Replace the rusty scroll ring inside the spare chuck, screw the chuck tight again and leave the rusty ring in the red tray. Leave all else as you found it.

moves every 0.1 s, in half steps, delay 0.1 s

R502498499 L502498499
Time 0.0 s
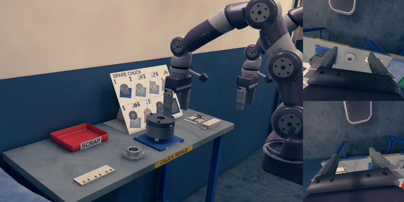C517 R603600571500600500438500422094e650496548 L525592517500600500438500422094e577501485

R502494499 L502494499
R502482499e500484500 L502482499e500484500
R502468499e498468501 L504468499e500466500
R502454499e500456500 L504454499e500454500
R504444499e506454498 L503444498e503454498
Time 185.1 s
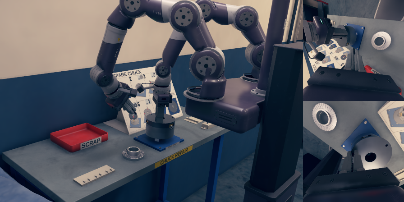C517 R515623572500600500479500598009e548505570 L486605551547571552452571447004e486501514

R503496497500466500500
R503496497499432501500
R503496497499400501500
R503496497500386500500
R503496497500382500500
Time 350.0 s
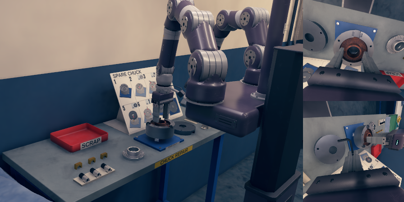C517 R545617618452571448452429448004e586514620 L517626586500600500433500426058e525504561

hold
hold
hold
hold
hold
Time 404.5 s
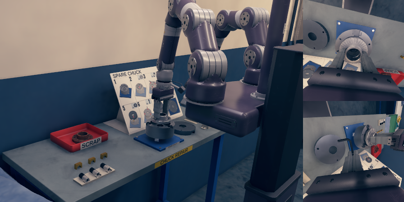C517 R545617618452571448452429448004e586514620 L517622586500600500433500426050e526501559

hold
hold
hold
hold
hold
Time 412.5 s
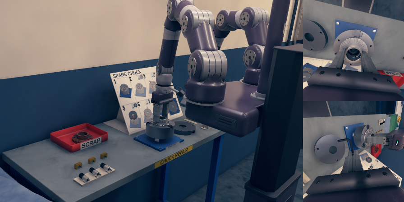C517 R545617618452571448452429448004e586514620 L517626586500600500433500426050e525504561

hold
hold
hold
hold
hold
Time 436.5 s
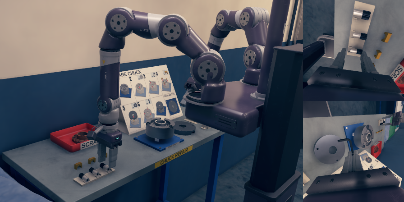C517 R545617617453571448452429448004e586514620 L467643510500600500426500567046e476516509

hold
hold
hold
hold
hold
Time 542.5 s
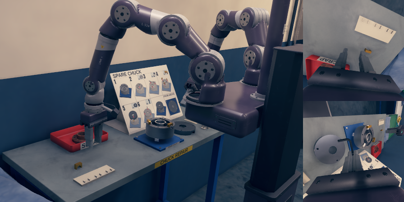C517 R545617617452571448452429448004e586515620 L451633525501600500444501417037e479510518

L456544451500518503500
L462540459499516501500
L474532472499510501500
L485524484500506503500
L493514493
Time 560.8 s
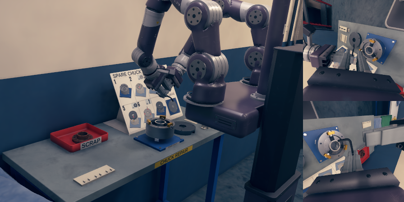C517 R515599588453571448452429448004e573500596 L521591578548571552453571448022e512487529

L515520516
L515518513
L517520512
L515518513
L514514512
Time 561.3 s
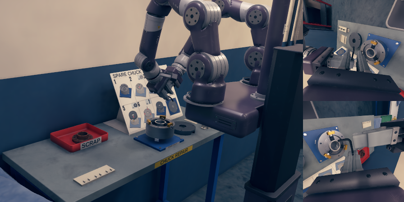C517 R515599588453571448452429448004e573500596 L524597581548571552453571448022e512491534

L510510510
hold
hold
hold
L503500497500500500478
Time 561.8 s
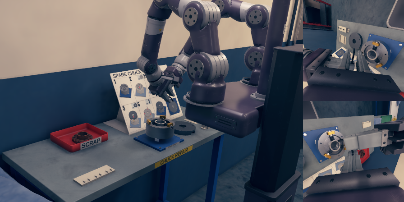C517 R515599588453571448452429448004e573500596 L526599584548571552453571448022e512493536

hold
hold
R501498499 L501498499
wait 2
R501498499500500500517
hold
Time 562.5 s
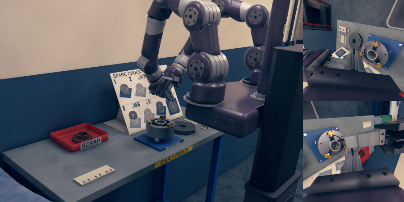C517 R515599588453571448452430448004e573500596 L526599584548571552452571448004e513493536

hold
hold
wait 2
R504496502
R508492503501500501504
R511486506
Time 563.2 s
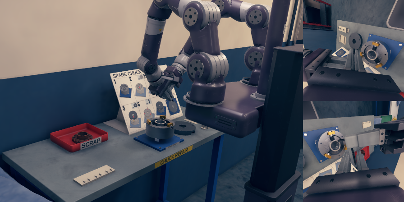C517 R516599589453571448452430448021e573500596 L526599584548571552453571447004e512493536

R514482509500500500500
R517478512
R518478516
R522484520503500497500
R526490525506500495507
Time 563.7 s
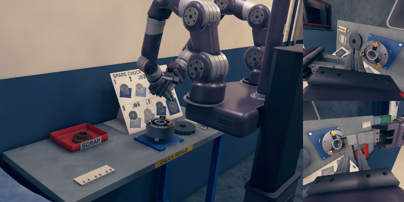C517 R519594592452571448452430448025e577497596 L526599584548571552453571447004e512493536

R534500533510500490500
R543512542516500485509
R551524551520500481500 L495500494
R554530554522498479508 L485504487
R555536552523498478500 L471508475
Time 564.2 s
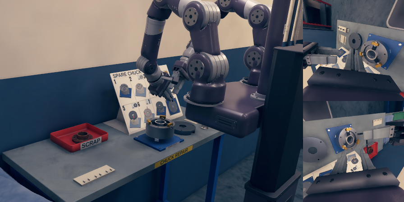C517 R530597603461582458445442440050e581494598 L525600583548571552453571448004e512493536

R555540552525500477504 L460512464
R551546548526500478500 L453516456
R547554541525500479504 L452516455
R543562537523500478500 L450514456
R540566536523500478504 L449514455
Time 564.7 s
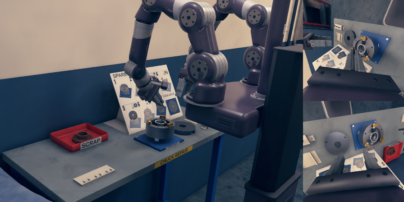C517 R543609616478594475437467430057e581495602 L514603574548570553453571448004e503496531

R537570536525500479500 L449514455
R537570534525500479504 L449516455
R536568529523500481500 L449516458
R533566526520500484500 L447514459
R524562519516500488500 L450512459
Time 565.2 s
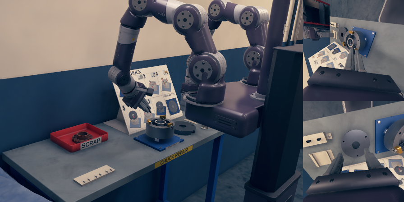C517 R552627625495600494433492426065e574504608 L500607562548570553453571448004e493501523

R515558513512500492500 L454512461
R507550507 L465510469
R503544503 L476506481
R500534500 L489502491
R500524500
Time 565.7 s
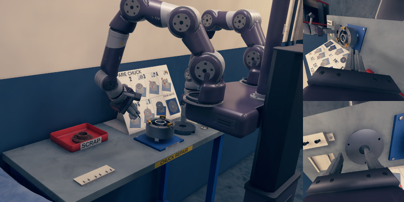C517 R554641627500600500433500426065e568515613 L490610555548570552453571448004e487505517

R501514499
R503508500
hold
hold
R501498499
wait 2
R501502499
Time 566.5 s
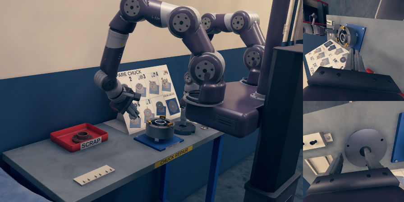C517 R554644627500600500433500426065e567519614 L490610555548571552453571447004e486505517

R501506501
R501510501
R501510501
R503510500
R503510500
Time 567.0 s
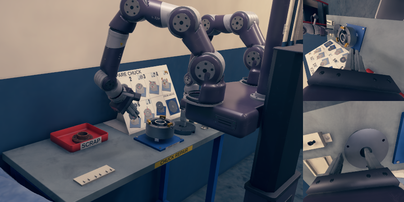C517 R554646628500600500433500426065e567521614 L490610555548571552453571447004e486505517

R503510500
R501510499
hold
R500500500
hold
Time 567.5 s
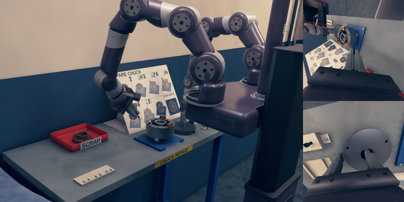C517 R554648628500600500433500426065e566523615 L490610555548571552453571447004e486505517

R501498499500500500460
R501498499500500500460
R501500499500500500460
R501500501500500500460
R501500501500500500460
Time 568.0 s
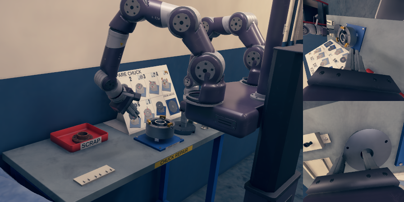C517 R554648628500600500433500426052e566523615 L490610555548571552453571447004e486505517

R500500500500500500460
L503498500
hold
hold
hold
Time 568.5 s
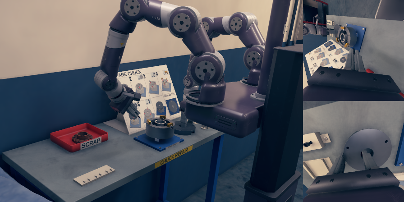C517 R554648628500600500433500426052e566523615 L490610555548571552453571447004e486505517

hold
R503500500
hold
hold
hold
hold
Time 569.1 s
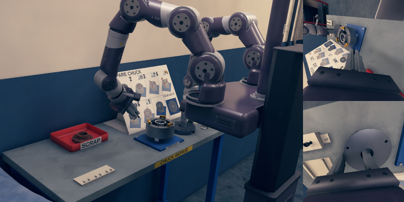C517 R554648628500600500433500426052e566523615 L490610555548571552453571448004e486505517

hold
hold
hold
hold
hold
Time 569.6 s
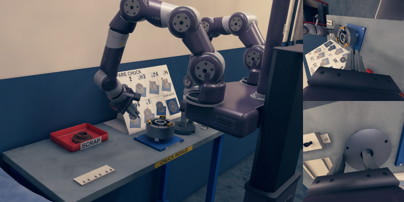C517 R554648628500600500433500426052e566523615 L490610555548571552453571447004e486505517

hold
hold
hold
hold
hold
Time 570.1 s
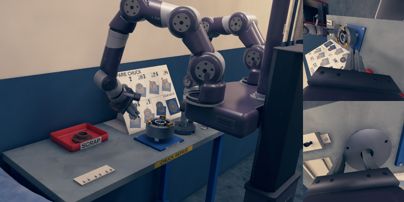C517 R554648628500600500433500426052e566523615 L490610555548571552453571448004e486505517

hold
hold
hold
hold
hold
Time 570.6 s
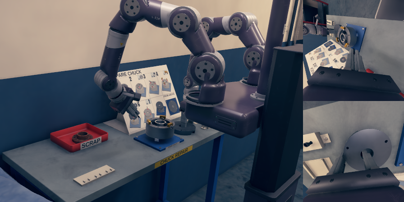C517 R554648628500600500433500426052e566523615 L490610555548571552453571448004e486505517

hold
hold
hold
hold
hold
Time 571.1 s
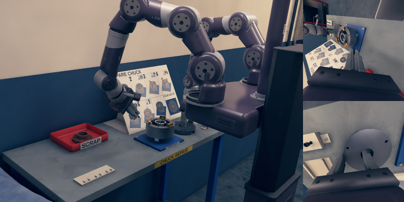C517 R554648628500600500433500426052e566523615 L490610555548571552453571448004e486505517

hold
hold
hold
hold
hold
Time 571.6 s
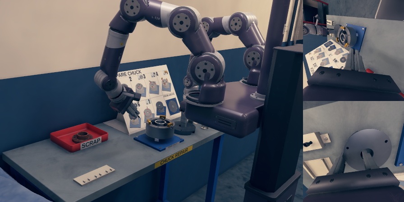C517 R554648628500600500433500426052e566523615 L490610555548571552453571448004e486505517

hold
hold
hold
hold
hold
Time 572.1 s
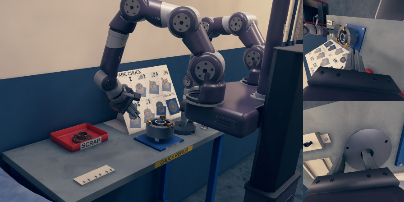C517 R554648628500600500433500426052e566523615 L490610555548571552453571448004e486505517

hold
hold
hold
hold
hold
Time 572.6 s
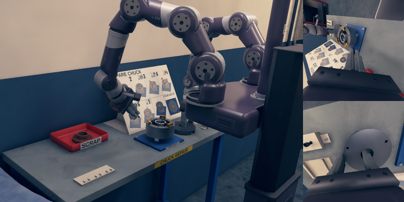C517 R554648628500600500433500426052e566523615 L490610555548571552453571448004e486505517

hold
hold
hold
hold
hold
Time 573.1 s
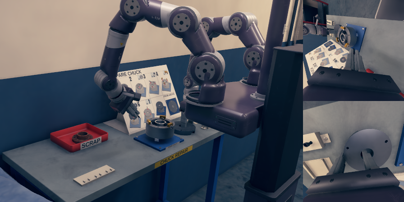C517 R554648628500600500433500426052e566523615 L490610555548571552453571448004e486505517

hold
hold
R500496500
R500494500
R500490500
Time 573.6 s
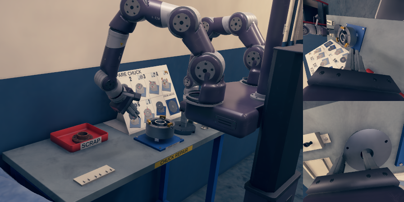C517 R554648628501600500433500426052e566523615 L490610555548571552453571447004e486505517

R500484500
R500476497
R502470496
R500464494
R497456494
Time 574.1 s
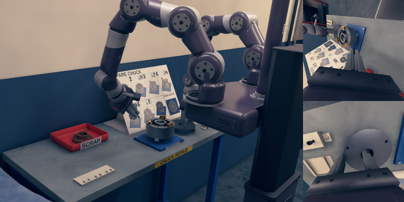C517 R554646628501600501433501426052e566521614 L490610555548571552453571447004e487505517

R496448493
R496446493
R495446494
R495446494
R492446491
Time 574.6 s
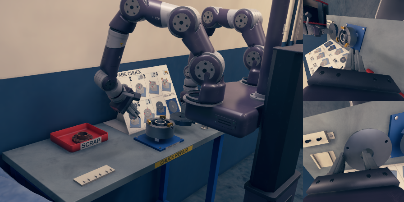C517 R553635627501600501433501426052e568511610 L490610555548571552453571447004e487505517

R489448486
R485450481
R484452477
R479458475
R478466474
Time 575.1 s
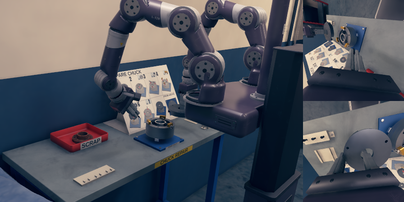C517 R550623623501600501433501426052e570501604 L490610555548571552453571447004e487505517

R474476470
R471484464
R469486461
R469488461
R467490459
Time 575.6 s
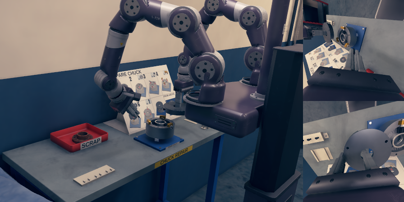C517 R543619615501600501433502426052e567499597 L490610555548571552453571447004e487505517

R469492458
R467490459
R466490461
R466492461
R470494460
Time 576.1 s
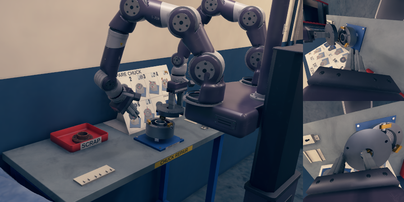C517 R534618605501600501433502426052e562499590 L490610555548571552453571447004e487505517

R474494464
R477494470
R482496475
R488500481
R489500486
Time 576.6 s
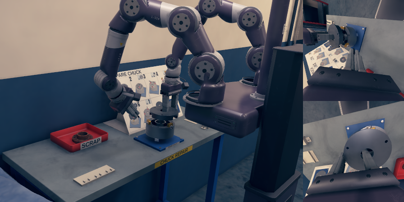C517 R527619597502600501433502426052e558500585 L490610555548571552453571447004e487505517

R490498487
R493498487
R495498489
R497496491
R497494494
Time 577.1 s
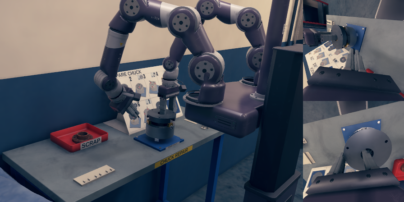C517 R524621594501600501433502426052e556502583 L490610555548571552453571447004e487505517

hold
R501492499
hold
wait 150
R503494497
R504496499
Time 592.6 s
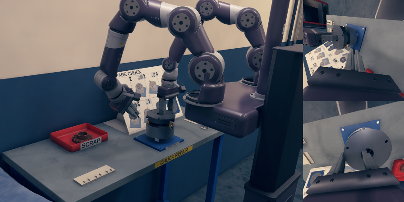C517 R524622593501600501433501426052e555503583 L490610555548571552453571447004e486505517

R503498500496500504500
R501498499
R503498497
R503498497
R503496497
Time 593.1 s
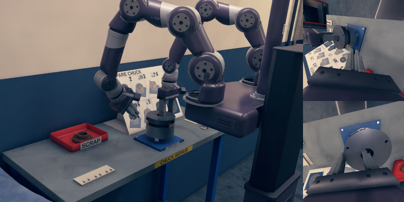C517 R524623593500600500433500426052e555504584 L490610555548571552453571447004e487505517

R501496499
hold
hold
hold
R503492497
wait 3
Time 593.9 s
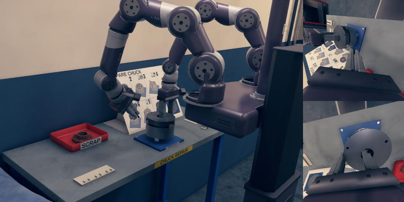C517 R524624593500600500433500426052e554505584 L490610555548571552453571448004e486505517

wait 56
R503492500
R501494501
R501496501
R503498500
R503498500
R503496500
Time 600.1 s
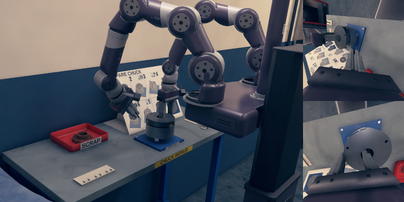C517 R524626593500600500433500426052e554506584 L490610555548571552453571447004e487505517

R501494499
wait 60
R503490497
hold
hold
hold
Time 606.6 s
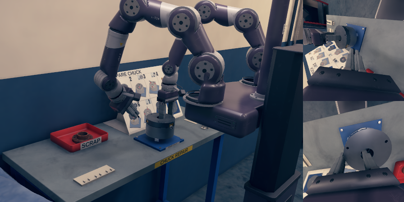C517 R524626593500600500433500426052e554506584 L490610555548571552453571447004e486505517

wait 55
R503492497
hold
R503494500
R503494500
R503494500499502501500
R501496499
R501498499500500500500
hold
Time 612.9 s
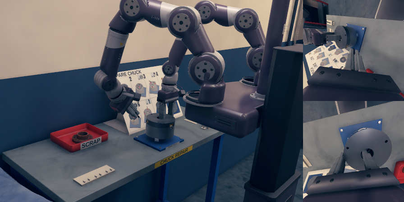C517 R524626593500600500432500426052e554506584 L490610555548571552453571448004e486505517

hold
hold
hold
hold
hold
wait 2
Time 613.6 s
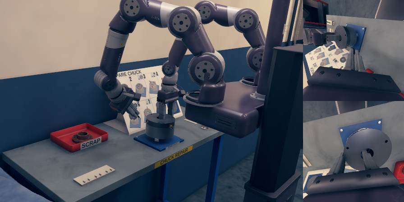C517 R524626593501600500433500426052e553507584 L490610555548571552453571448004e486505517

hold
hold
hold
hold
hold
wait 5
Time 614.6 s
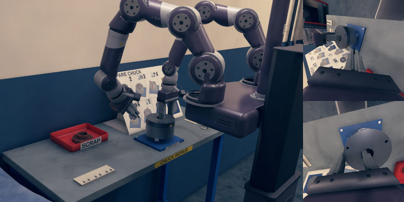C517 R524626593501600500433500426052e553507584 L490610555548571552453571448004e486505517

hold
hold
hold
hold
hold
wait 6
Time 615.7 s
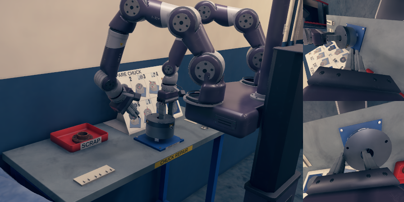C517 R524626593501600500433500426052e553507584 L490610555548571552453571448004e486505517

hold
hold
hold
hold
hold
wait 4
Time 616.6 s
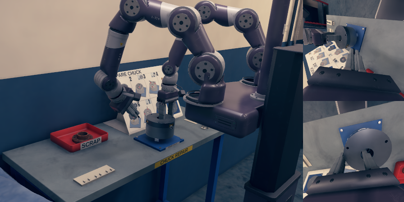C517 R524626593501600500433500426052e553507584 L490610555548571552453571448004e486505517

hold
hold
hold
hold
hold
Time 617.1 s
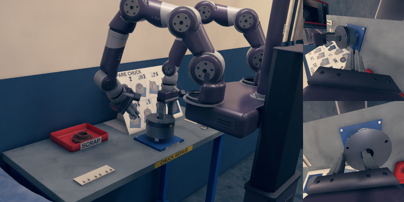C517 R524626593501600500433500426052e553507584 L490610555548571552453571448004e486505517

hold
hold
hold
hold
hold
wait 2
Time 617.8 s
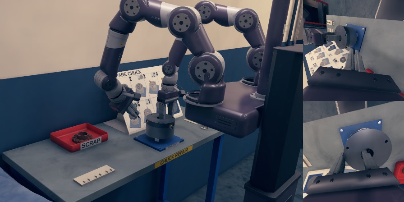C517 R524626593501600500433501426052e553507584 L490610555548571552453571448004e486505517

hold
hold
hold
hold
hold
hold
R503498500
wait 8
